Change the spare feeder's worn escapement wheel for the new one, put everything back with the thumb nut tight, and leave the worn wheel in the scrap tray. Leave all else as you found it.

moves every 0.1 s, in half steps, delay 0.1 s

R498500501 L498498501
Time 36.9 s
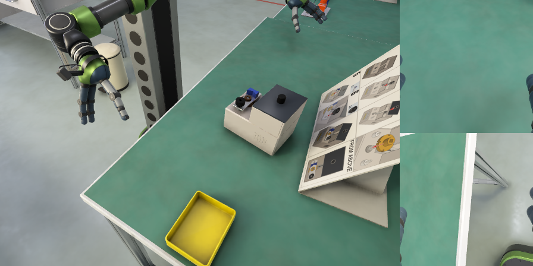C548 R439604364516580442415541533126t500425646i512574647m488574647e475544460 L617604503546557432415505447126t500575645i512426647m488426647e524545546

B499497502
B496488506
B493476513
B489465520
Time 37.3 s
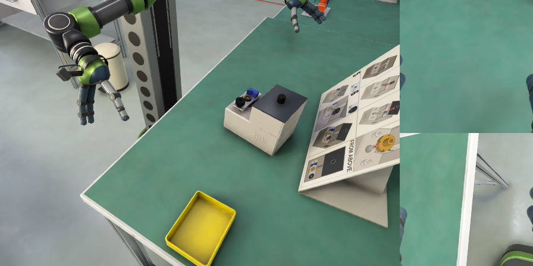C548 R439604362516580442414540532126t500425646i512574647m488574647e474544458 L616604504547557432416505446126t500575645i512426647m488426647e523545545

B486455526
B483446530
L495498498 B482439533
B481436535
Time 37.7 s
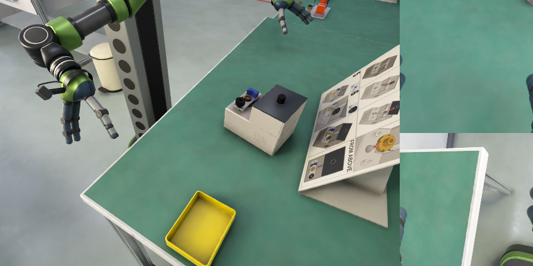C548 R435604345521580444412541525126t500425646i512574647m488574647e464544445 L600603499552557436420505440126t500575645i512426647m488426647e506545535

B482436536
B482437536
B483440534
B484446530
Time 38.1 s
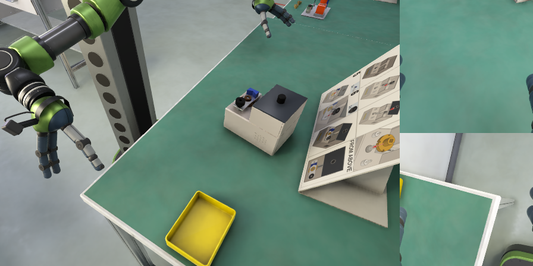C548 R433605322527580446410541516126t500425646i512574647m488574647e451544425 L581603493558557442427505432126t500575645i512426647m488426647e484545519

B486455525
B489465520
B492476514
B496488507
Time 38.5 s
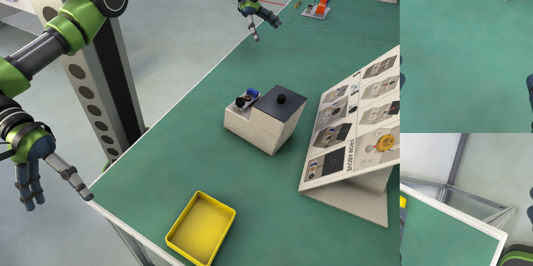C548 R432605306530580449409541510126t500425646i512574647m488574647e443544409 L568603487562557447432506427126t500575645i512426647m488426647e469545505

hold
hold
hold
hold
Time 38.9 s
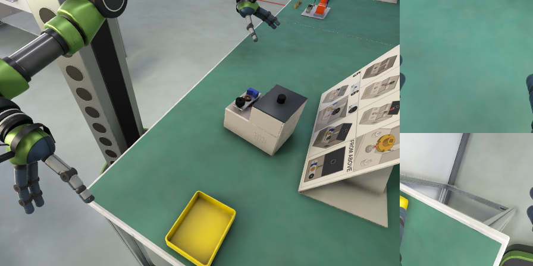C548 R433604306530580449409541509126t500425646i512574647m488574647e442544407 L568604487562557447433505426126t500575645i512426647m488426647e467545503

hold
L494480492508498503500t500498500i500502500m500502500
L494462485515494509500t500490500i500510500m500510500
L488442466524492516500t500488500i500512500m500512500
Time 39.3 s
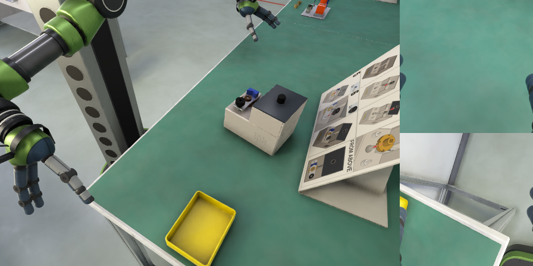C548 R432605305531580449409541509126t500425646i512574647m488574647e442544407 L567602486562559448433506426126t500574646i512428647m488428647e466545503

L479432446529488518500t500489500i500511500m500511500
L468428418530486520500t500489500i500511500m500511500
L459434398527486519500t500489500i500511500m500511500
L453444383519488518500t500489500i500511500m500511500
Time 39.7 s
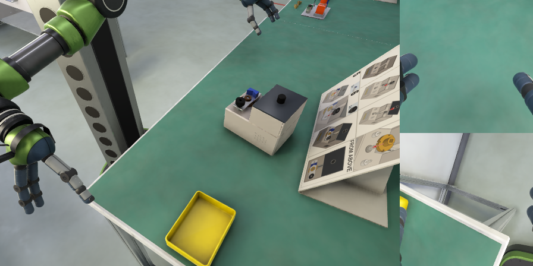C548 R432604305530580449409541509126t500425646i512574647m488574647e442544407 L564592477558573464437512423098t500558646i512443647m488443647e458545501

L451454378511492515500t500489500i500511500m500511500
L452464375500494515500t500489500i500511500m500511500
L452470375491496515500t500489500i500511500m500511500
L452476375484498513500t500489500i500512500m500512500
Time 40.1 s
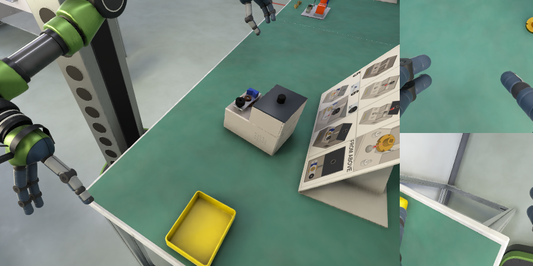C548 R432605305531580449409541509126t500425646i512574647m488574647e442544407 L556584456552581472441511420071t500545646i512456647m488456647e453545503

L452480375479500513500t500489500i500512500m500512500
L449482374476502515500t500488500i500512500m500512500
L449484374474502515500t500495500i500503500m500503500
L451488373474502515500t500495499i500504499m500504499
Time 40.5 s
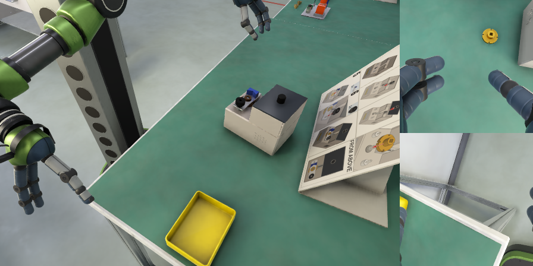C548 R432605305530580449409541509126t500425646i512574647m488574647e442544407 L547580434546581464441498419044t500531646i512470647m488470647e454545505

L451490373477500516500t500496500i500504500m500504500
L453492372482500519500t500496499i500503499m500503499
L454492374485500521500t500493498i500505499m500505499
L456494380491500521500t500499500i500501500m500501500
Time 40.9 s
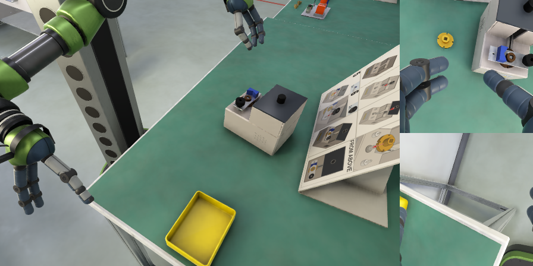C548 R432605305531580449409541509126t500425646i512574647m488574647e442544407 L538579411538581455442483420036t500527645i512474646m488474646e459545504

L459496391495498519500t500496500i500503500m500503500
L468498414498498516500t500501501i500501501m500501501
L476498438499500513500t500497500i500502500m500502500
L486498467t500502500i500500501m500500501
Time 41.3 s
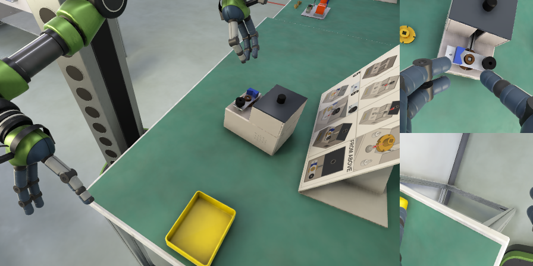C548 R432605305530580449409541509126t500425646i512574647m488574647e442544407 L532578393530583453445475420031t500524645i512476647m488476647e466545497

hold
hold
Li500500499m500500499
Li500500499m500500499
hold
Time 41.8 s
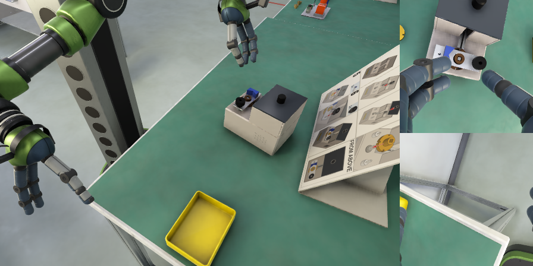C548 R432605305531580449409541509126t500425646i512574647m488574647e442544407 L531578390527584453445473421032t500525645i512476647m488476647e468545495

hold
hold
L498498505
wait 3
L497498493507508497500
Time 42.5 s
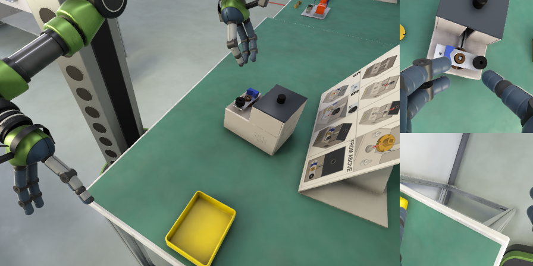C548 R432605305531580449409541509126t500425646i512574647m488574647e442544407 L531578391527584453445473421032t500525645i512476646m488476646e468545495

L497500484515518494500
L495500474520528490500
L495504472523532488500
L494506470524536490500
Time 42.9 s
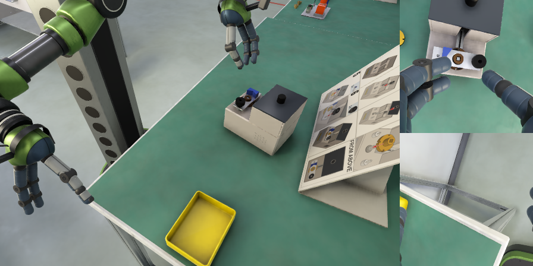C548 R432605305531580449409541509126t500425646i512574647m488574647e442544407 L530578388526586457436482425032t500525645i512476646m488476646e471544491

L494508470526536489500
L495508472525538492500
L495512472525538492500
L494514474523538493500
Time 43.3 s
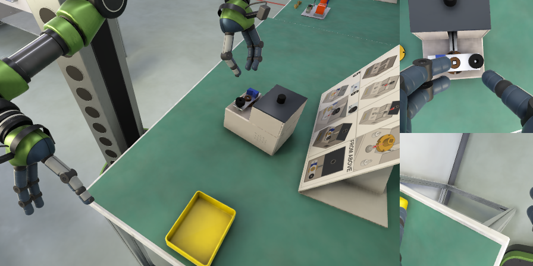C548 R432605305531580449409541509126t500425646i512574647m488574647e442544407 L529580382523591465421496439032t500525645i512476646m488476646e477542482

L494518476523538493500
L495520478524540494500
L496522480524540494500
L496524484524540494500
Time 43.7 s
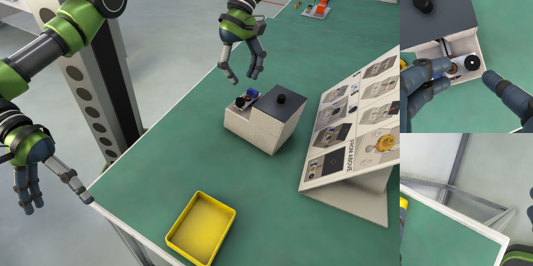C548 R432605305531580449409541509126t500425646i512574647m488574647e442544407 L529584378520594473409507459032t500525645i512476646m488476646e483538472

L496526486522540495500
L496528491523540497500
L497528493521540498500
L498526496519536499500
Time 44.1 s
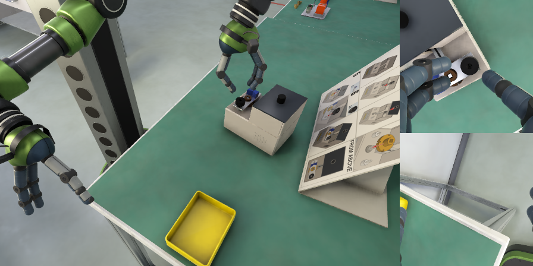C548 R432605305531580449409541509126t500425646i512574647m488574647e442544407 L528589376517597481402514484032t500525645i512476646m488476646e488533462

L497522499515530500500
L498514501511520500500
hold
hold
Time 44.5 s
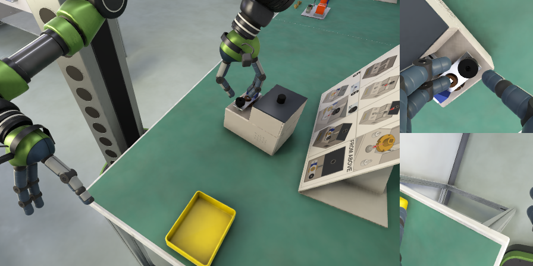C548 R432605305531580449409541509126t500425646i512574647m488574647e442544407 L528593375514598487401515502032t500525645i512476646m488476646e491528455

hold
L499508503
L499518503
L499526503
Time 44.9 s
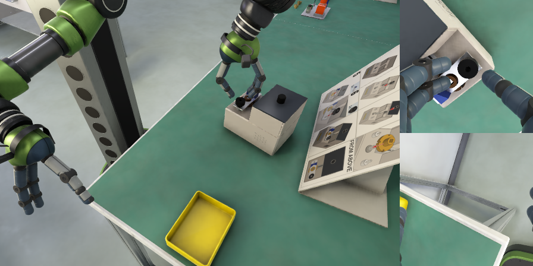C548 R432605305531580449409541509126t500425646i512574647m488574647e442544407 L528593375514598488401515502032t500525645i512476646m488476646e491527455

L499526503500502500500
L497526503
L497522503
L497514503
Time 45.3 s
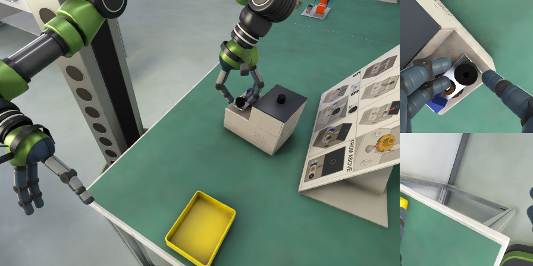C548 R432605305531580449409541509126t500425646i512574647m488574647e442544407 L528598375514598488401515503032t500525645i512476646m488476646e492526454

L499506503
hold
hold
hold
L499498503498494501500t500497500i500503500m500503500
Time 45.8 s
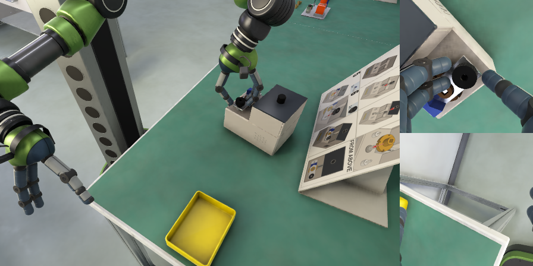C548 R432605305531580449409541509126t500425646i512574647m488574647e442544407 L528600375514598488401515503032t500525645i512476646m488476646e492526454

L499498503498488501500t500490500i500510500m500510500
L499498503497478503500t500498500i500502500m500502500
L499498503495466504500t500499500i500502500m500502500
L498498501490440508500t500499500
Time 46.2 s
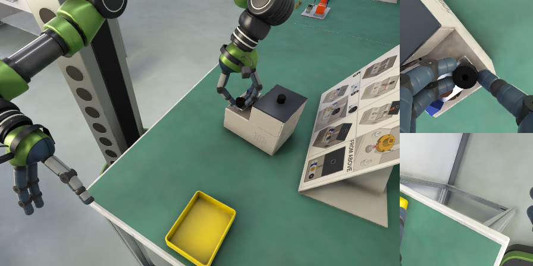C548 R432605305531580449409541509126t500425646i512574647m488574647e442544407 L528600375514598488401514495023t500521645i512481646m488481646e492527454

L498498501487412510500t500495499i500504499m500504499
L498498501484392513500t500492498i500506499m500506499
L499498503482382514500t500491497i500507498m500507498
L501498502480380515500
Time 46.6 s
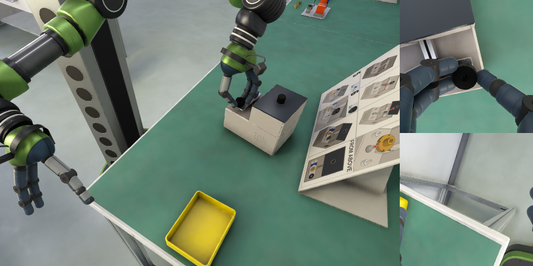C548 R432605305531580449409541509126t500425646i512574647m488574647e442544407 L528600375514598488416506446019t500519645i512483646m488482646e488532461

L501498502480380515500t500493498i500504499
L501498502480382515500t500492497i500504499
L501498502482382514500
L501498502482386514500t500494498i500501500m500503500
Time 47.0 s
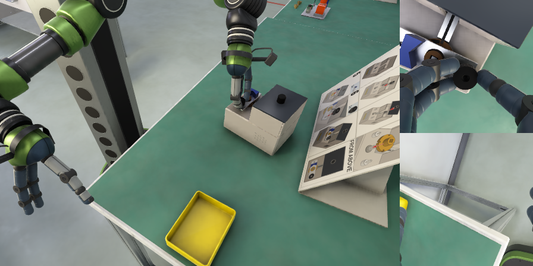C548 R432605305531580449409541509126t500425646i512574647m488574647e442544407 L529600375514598488472493404018t500519645i512484645m488483646e481538471

L500496500481392512500
L500496500484420509500
L497498499491454504500m500504499
Li500502500m500505499
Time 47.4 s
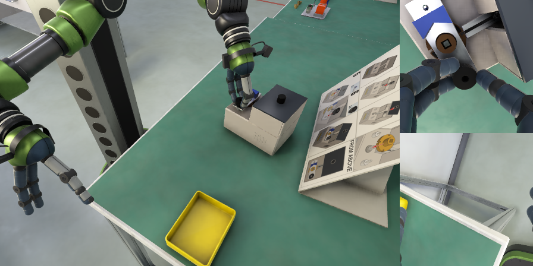C548 R432605305531580449409541509126t500425646i512574647m488574647e442544407 L529599375514598488529484406018t500518645i512484646m488482647e476540474

Lt500493498i500503499m500507498
Li500504499m500508498
Lm500507498
L496500502502512499500t500497499i500502500m500503499
L496500502504528498500t500501500i500499500m500499500
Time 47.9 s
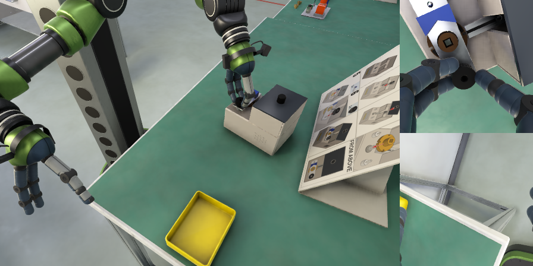C548 R432605305531580449409541509126t500425646i512574647m488574647e442544407 L529599375514598488533483407018t500518645i512484646m488481647e476540475

L496500502508554494500t500502500i500498500m500498500
L494502502511580491500t500503500i500497500m500497500
L496500502514602488500t500503500i500497500m500497500
L496498502514616486500
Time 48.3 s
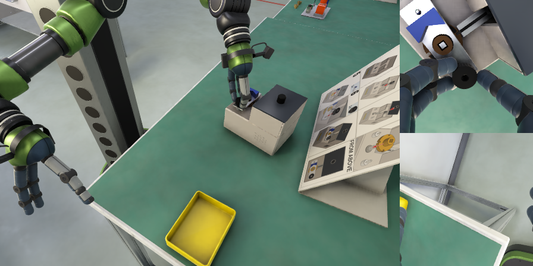C548 R432605305531580449409541509126t500425646i512574647m488574647e442544407 L529600375514598489508487401023t500520645i512481646m488480647e477540474

L497498503515624485500i500498500
L496498502515628485500t500501500
L497498503518628486500
L497496503518628486500t500501500i500499500
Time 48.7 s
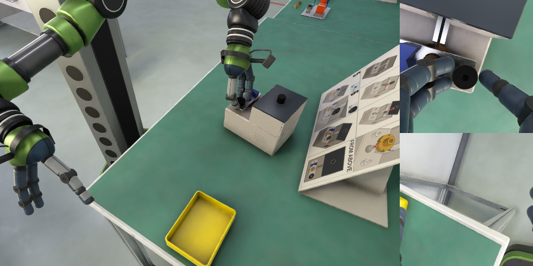C548 R432605305531580449409541509126t500425646i512574647m488574647e442544407 L528600375515598488441499419027t500522645i512479646m488478647e483537468

L497496503520628485500
L500498504520628485500
L498498505520628485500
L498498505520628485500
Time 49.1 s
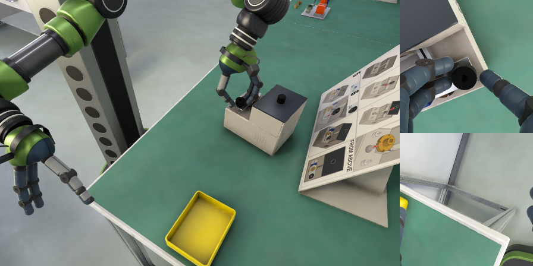C548 R432605305531580449409541509126t500425646i512574647m488574647e442544407 L528600375515598487402512482028t500523645i512478646m488478647e491529457

L498496505520628485500
L498496505519628483500
L498496505521628483500
L500498504521626483500
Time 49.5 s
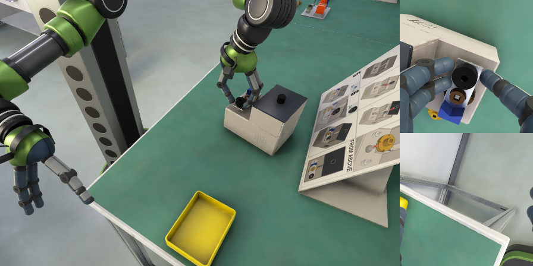C548 R432605305531580449409541509126t500425646i512574647m488574647e442544407 L528600375514598486419519555028t500523646i512478646m488478647e493520446

L500498504520626481500
L501498502518628481500
L500498504518628481500
L501498502518628481500
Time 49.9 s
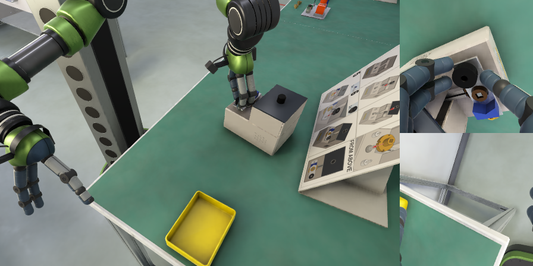C548 R432605305531580449409541509126t500425646i512574647m488574647e442544407 L528600375513598487481516597028t500523646i512478646m488478647e489518442

L501498502518628481500
L501498502518628481500
L501498502518628481500
L501498502518628481500
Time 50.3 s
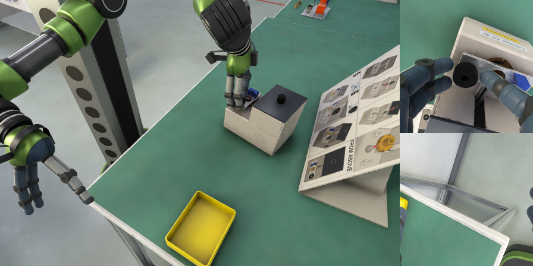C548 R432605305531580449409541509126t500425646i512574647m488574647e442544407 L529600375513598487554504584028t500523645i512478646m488478647e482525447

L501498502516628482500
L499498503516626482500
L499498503513608484500
L498498501506568489500
